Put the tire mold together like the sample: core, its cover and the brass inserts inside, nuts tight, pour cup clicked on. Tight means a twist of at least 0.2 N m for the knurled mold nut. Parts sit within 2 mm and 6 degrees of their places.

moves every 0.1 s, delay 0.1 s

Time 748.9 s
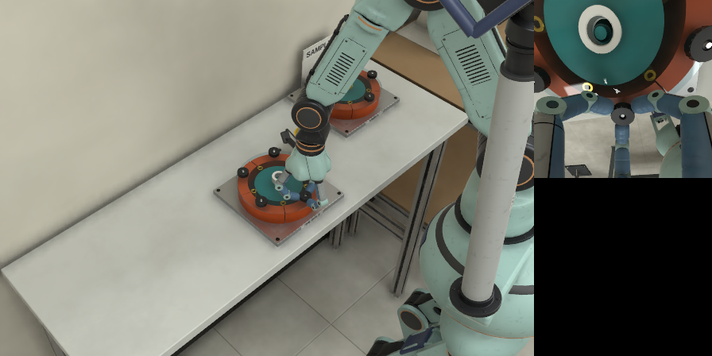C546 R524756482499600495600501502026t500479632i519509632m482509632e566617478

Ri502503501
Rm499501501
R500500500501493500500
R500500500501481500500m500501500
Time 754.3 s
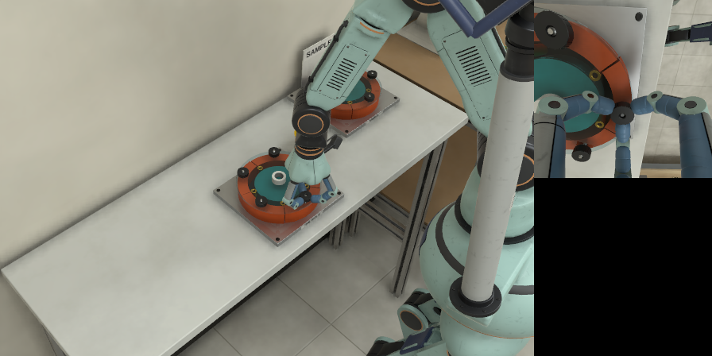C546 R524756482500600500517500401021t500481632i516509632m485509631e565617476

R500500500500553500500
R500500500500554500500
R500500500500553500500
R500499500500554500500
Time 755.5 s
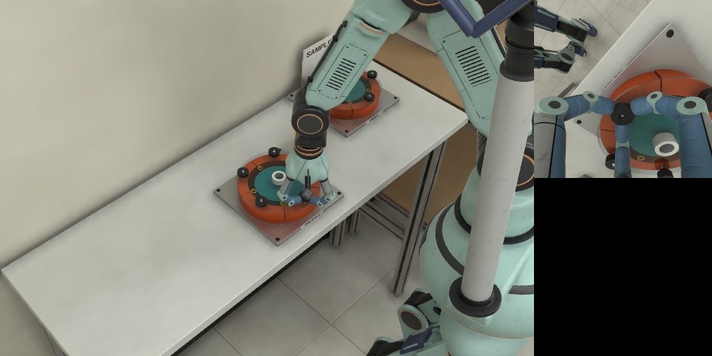C546 R524756483500600500422500562021t500481632i516509632m484509632e565617476

R500500499500554501500
R500500499500554501500
R500500499500553500500
R499500499500553500500
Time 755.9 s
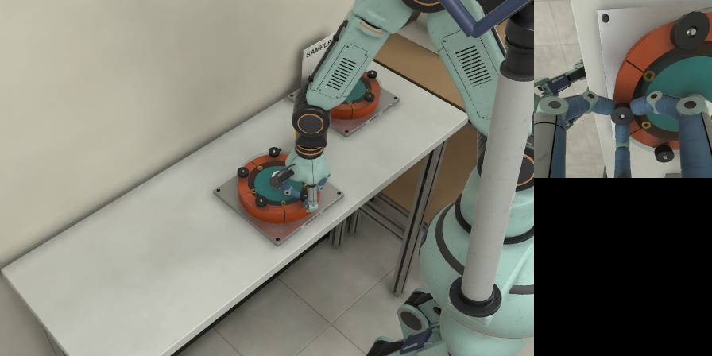C546 R524756483500600500491500600021t500481632i516509632m484509632e565617476

R499500499500553500500
R499500499500553500500
R499500499500553500500
R499500499500554500500
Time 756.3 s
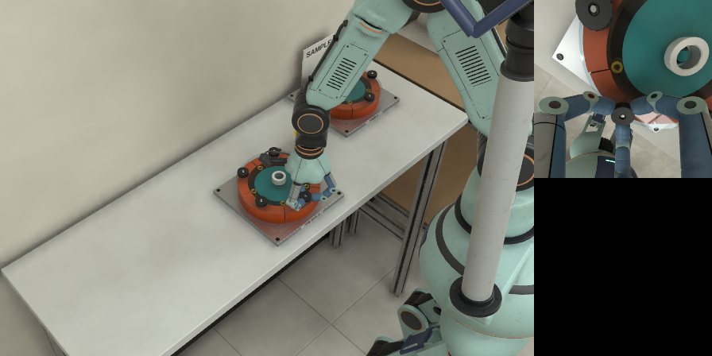C546 R524756483500600500565500576021t500481632i516509632m484509632e565617476

R499500499501550500500
R499500499501541500500
R499500499500528500500
R499500499500514500500m504495498
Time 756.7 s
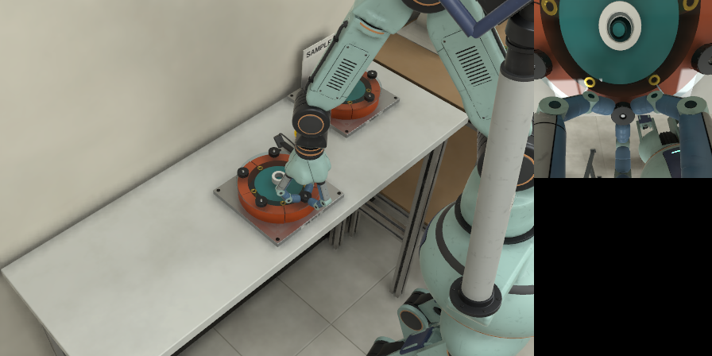C546 R524756482500600500599500514021t500481632i517509632m485509632e565617476

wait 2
Ri494496496m503496497
Rt500502499i497498499m501498499
Rt500499500i501500500m499500500
Rt500497500i502501500m498501500
Rt500495500i504502500m496502500
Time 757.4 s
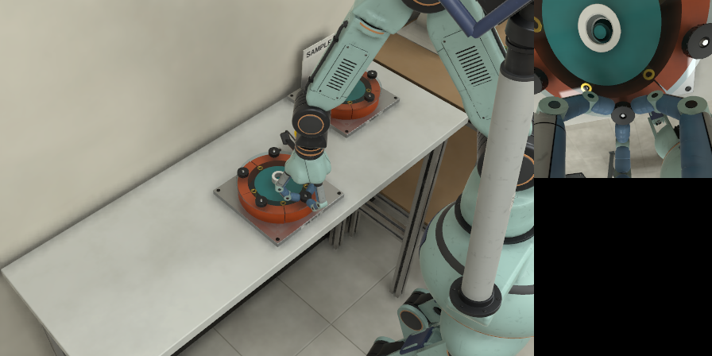C546 R524756482500600500600500502022t500480632i517509633m484509632e565617476

Rt500494500i504503500m494504500
Rt500497501i504503500
Ri502502500m497502501
hold
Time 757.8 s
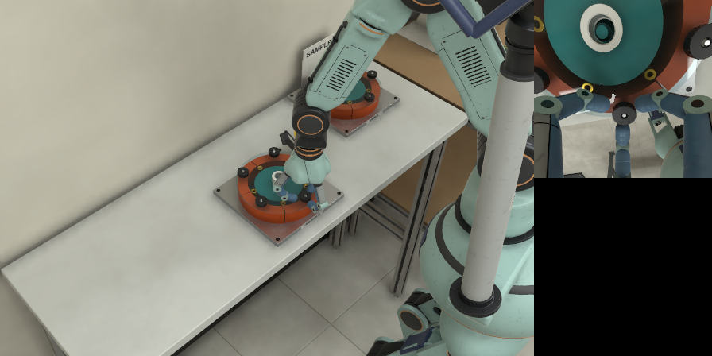C546 R524756482500600500600500502033t500475632i522512633m479512632e565617476

R500500500500492500500
R500500500500481500500
R500499500500467500500
R500499501500455500500
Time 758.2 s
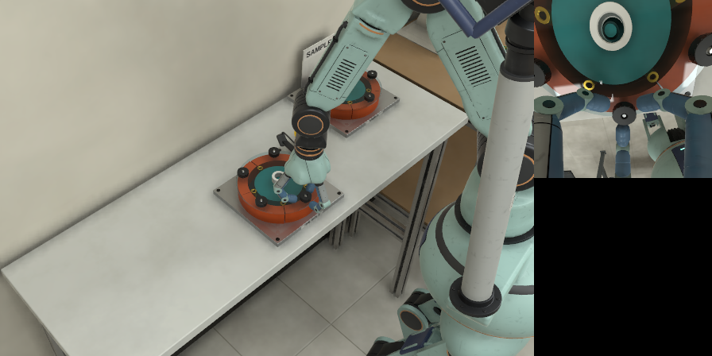C546 R524756482500600500599500515035t500475633i523513633m478513633e565617476

R500500501500448500500
R500500500500446500500
R500500500500446500500
R500500500500446500500
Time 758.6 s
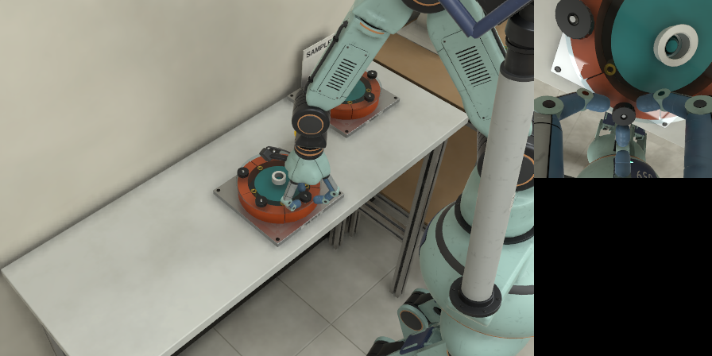C546 R524756482500600500563500577035t500475633i522513633m478513633e565617476

R500500500500447500500
R500500500500447500500
R500500500500447500500
R500500500500447500500
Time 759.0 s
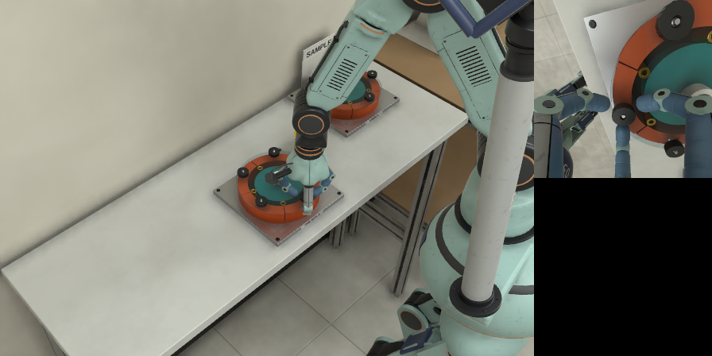C546 R524756482500600500488500599035t500475633i522513633m478512633e565617476

R500500500500446500500
R500500501500447499500
R500500501500447499500
R500500500500447500500
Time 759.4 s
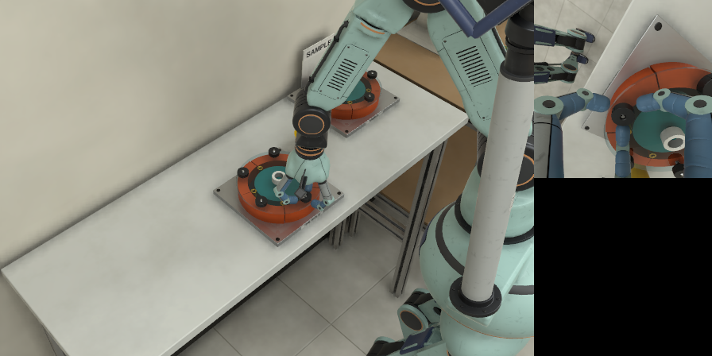C546 R524756482500600500420500561035t500475633i522513633m478512633e565617476

R500500500500447500500
R500500500500446500500
R500501500500446500500
R501501500500447500500
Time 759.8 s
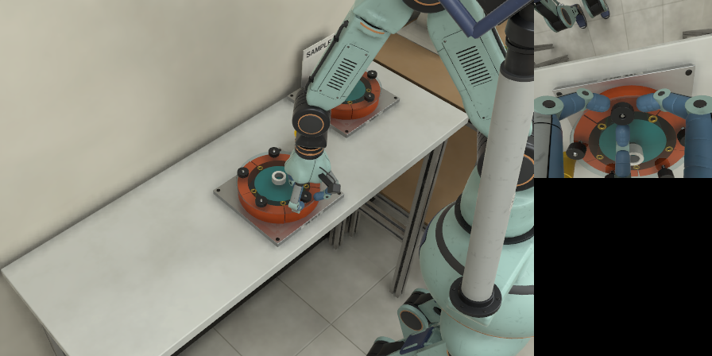C546 R524756482500600500401500485035t500475633i522513633m478512633e565617476

R501500500500447500500
R500500500500446500500
R499500500500446500500
R499500500500446500500
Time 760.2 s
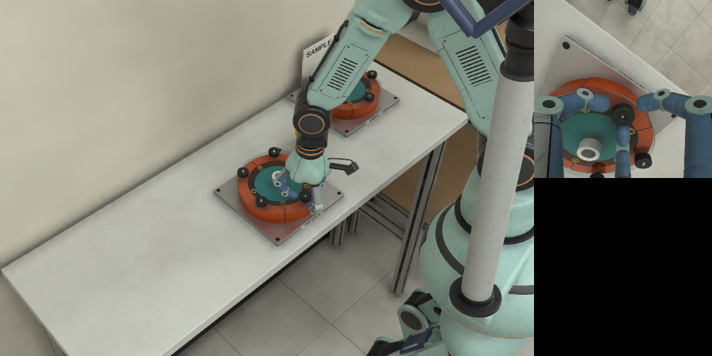C546 R524756482500600500442500419035t500475633i522513633m478512633e565617476

R500500500500447500500
R500500500500447500500
R500500500501447500500
R500500499501447500500
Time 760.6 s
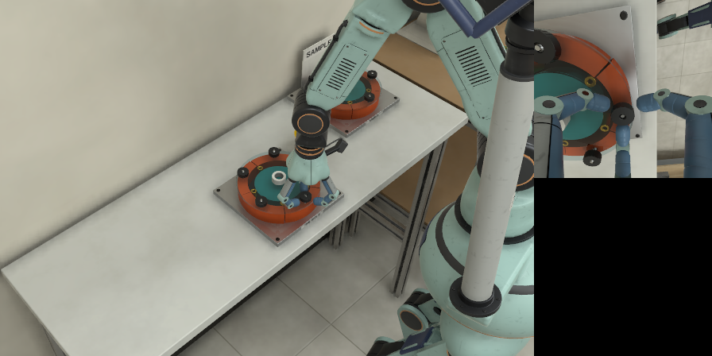C546 R524756482500600499509499400035t500475633i522513633m478512633e565617476

R500500499500454500500
R500500500500466500500
R500500500500480500500
R500500500
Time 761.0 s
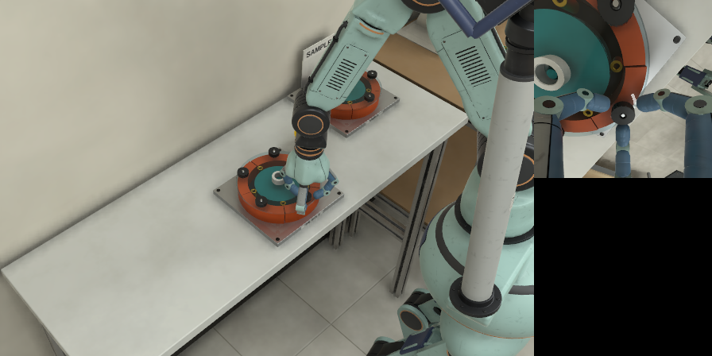C546 R524756482500600500576500435035t500475633i522513633m478512633e565617476

R500500500500499500500
hold
Rt500504500i498499500m502499500
Rt500513500i489494500m511494500
hold
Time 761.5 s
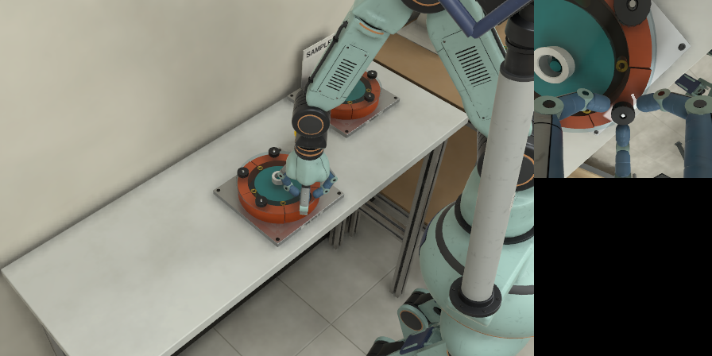C546 R524756482500600500580500440034t500476633i522513633m478512633e565617476

Rt500504499i495497499m505497499
Rt500499496i499499496m500500497
Rt500501495i496497494m502499495
Ri497497496
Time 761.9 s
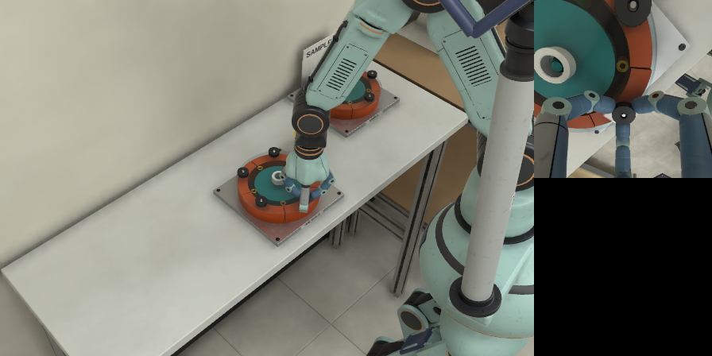C546 R523756482500600500580500440022t500481634i517511634m484509634e565617476

Rt500504498i496497498m503499498
Rt500504499m503499499
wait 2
R500499500500508500500m503498499
R500499500500519500500
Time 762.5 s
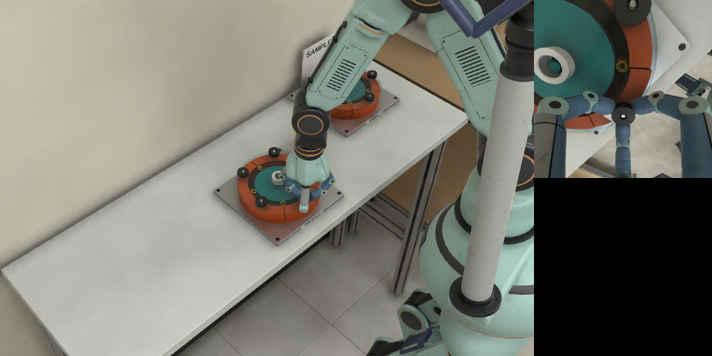C546 R524756482500600500579500439022t500481632i517510632m484509632e565617476

R500499500500533500500
R501500500500545500500
R501500500500552500500t500504498i495497497
R500499500500553500500t500505497i494497496m504497497
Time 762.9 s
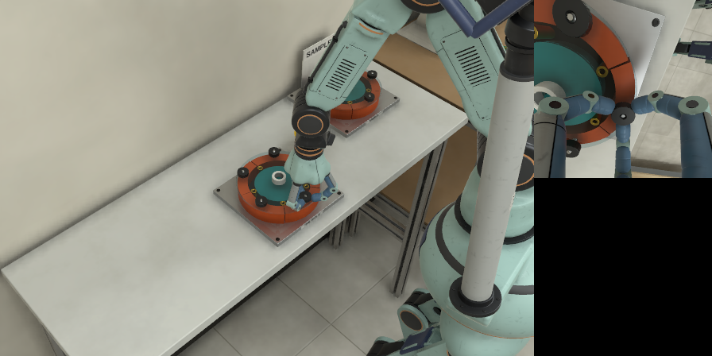C546 R524756482500600500536500407022t500481633i517509632m484509632e565617476

R500499500500553500500i494497496m504496497
R500499499500554500500
R500499499500554500500
R500499499500554500500
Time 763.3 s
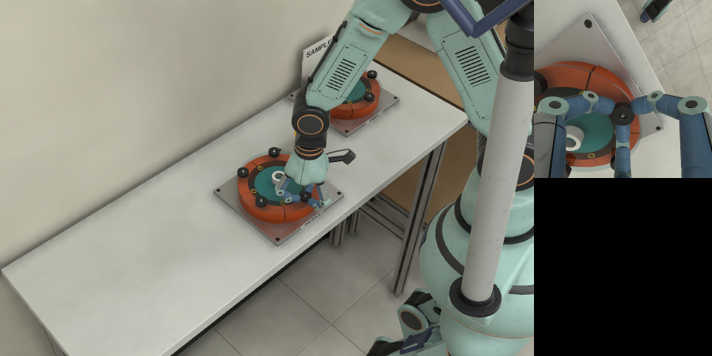C546 R524756482500600500458500409021t500481633i517509632m484508632e565617476

R500499500500554500500
R500499500500553500500
R500499499500553500500
R500499499500554500500
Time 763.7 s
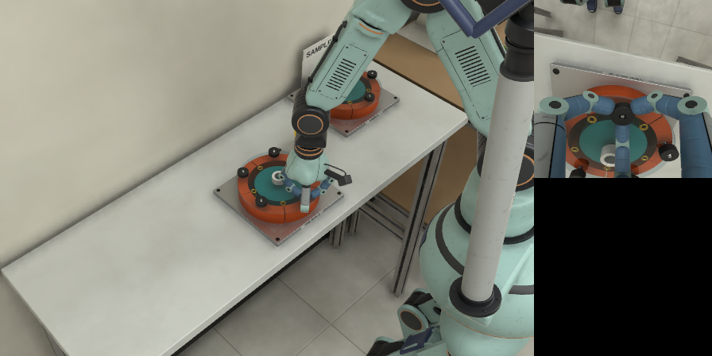C546 R524756482500600500406500467021t500481632i516509632m484508632e565617476

R501499499500554500500
R501499499500554500500
R500500499500553500500
R500500499500554500500
